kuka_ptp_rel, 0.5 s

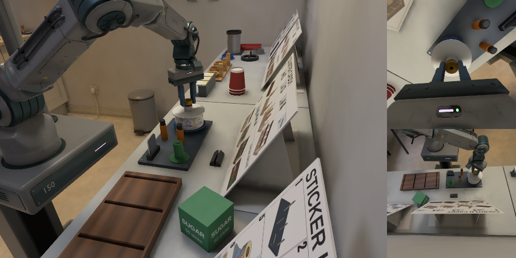R joints 0 54 73 107 -56 66 -50, 376 371 875, -1 1 -100, -59 -81 0, 31. Torso joints 452. Camera 745 -404 1235, -37 80 -48, 92 38 -6

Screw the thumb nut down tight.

PTP_REL {A1 -5.00, A2 -8.92, A3 -11.57, A4 0.28, A5 10.56, A6 -8.55, A7 56.04}
GRIP(0.3)
